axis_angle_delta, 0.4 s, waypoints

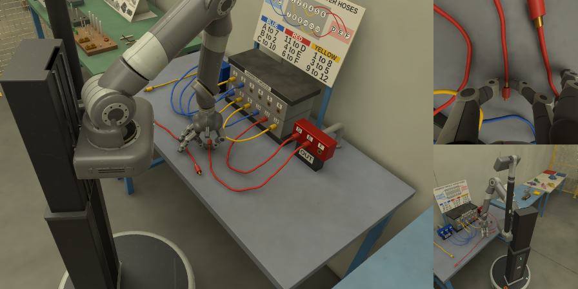R 367 266 22, 9 2 -100, -98 16 -9, 4, tips 0 -13 175, 30 113 166, 0 14 176, -30 119 162. Base. Camera 228 -830 1026, 11 73 -67, 99 -10 5

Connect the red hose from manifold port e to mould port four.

position: 0.1 0.1 2.4; rotation: 0.10 0.99 -0.09 3.7; gripper: 0.0; thumb: 0.0 2.5 -1.3; index: 0.0 -1.3 0.8; middle: 0.0 -3.7 -2.1; ring: 0.0 -1.1 0.7
base: 0.0 0.0 0.0
